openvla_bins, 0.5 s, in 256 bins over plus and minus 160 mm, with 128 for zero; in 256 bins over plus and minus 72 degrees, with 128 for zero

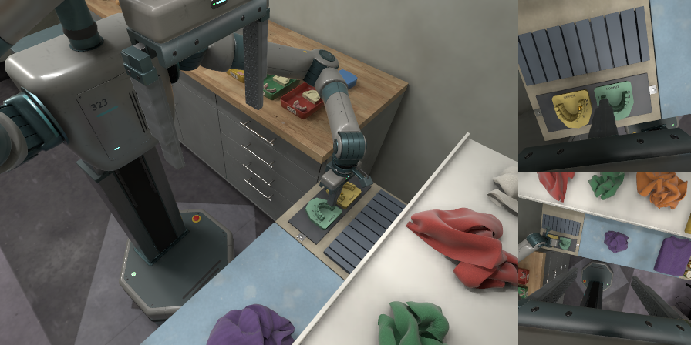R -52 -59 389, 0 63 77, -65 59 -48, 128. L 238 94 1022, 0 63 77, -74 52 -42, 0. Base. Camera 914, 0 -63 -77

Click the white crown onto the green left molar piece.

128 128 128 128 128 128 255 128 130 131 128 128 128 0 128 128 128
